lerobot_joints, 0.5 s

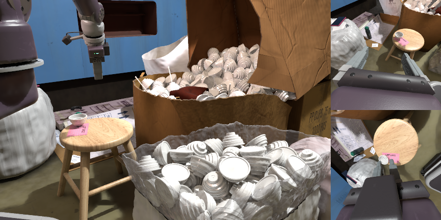R joints -4 18 68 42 14 32 57, 581 -123 216, 34 15 -93, -82 -43 -37, 22. L joints 40 34 41 134 -50 -79 144, 363 225 217, 84 -28 -47, -39 -90 -17, 94. Torso joints 374. Camera -318 -525 392, 93 16 -32, 16 -99 -2
{"right_j1.pos": -4.1, "right_j2.pos": 18.4, "right_j3.pos": 68.0, "right_j4.pos": 41.6, "right_j5.pos": 13.9, "right_j6.pos": 31.9, "right_j7.pos": 56.6, "right_grip.pos": 23, "left_j1.pos": 40.4, "left_j2.pos": 34.5, "left_j3.pos": 40.9, "left_j4.pos": 133.8, "left_j5.pos": -50.2, "left_j6.pos": -79.4, "left_j7.pos": 143.9, "left_grip.pos": 100, "t1.pos": 374.1}

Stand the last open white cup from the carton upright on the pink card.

{"right_j1.pos": 6.7, "right_j2.pos": 16.0, "right_j3.pos": 69.1, "right_j4.pos": 41.4, "right_j5.pos": 1.0, "right_j6.pos": 32.6, "right_j7.pos": 26.8, "right_grip.pos": 23, "left_j1.pos": 40.4, "left_j2.pos": 34.4, "left_j3.pos": 40.4, "left_j4.pos": 134.3, "left_j5.pos": -50.1, "left_j6.pos": -79.4, "left_j7.pos": 143.9, "left_grip.pos": 100, "t1.pos": 372.9}
